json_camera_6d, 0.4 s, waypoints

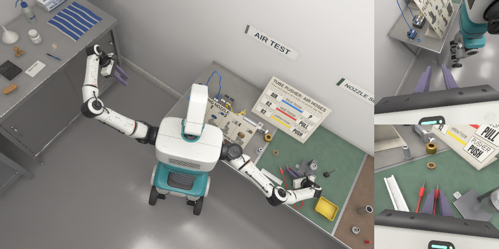R 663 297 1823, -24 -32 92, 96 -20 18, 15. L -351 -252 1605, 45 44 78, -11 89 -45, 35. Base. Camera 2592, 8 -44 -90
{"right": {"position": [0.663, 0.297, 1.823], "rotation": [-0.124, -0.927, -0.354, 0.964, -0.197, 0.179], "gripper": 0.015}, "left": {"position": [-0.351, -0.252, 1.605], "rotation": [0.889, -0.116, -0.444, -0.107, 0.889, -0.446], "gripper": 0.035}, "base": [0.000, 0.000, 0.000]}

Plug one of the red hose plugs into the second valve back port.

{"right": {"position": [0.720, 0.255, 1.699], "rotation": [-0.390, -0.918, -0.076, 0.880, -0.396, 0.264], "gripper": 0.002}, "left": {"position": [-0.351, -0.252, 1.605], "rotation": [0.889, -0.116, -0.443, -0.107, 0.889, -0.446], "gripper": 0.035}, "base": [0.000, 0.000, 0.000]}
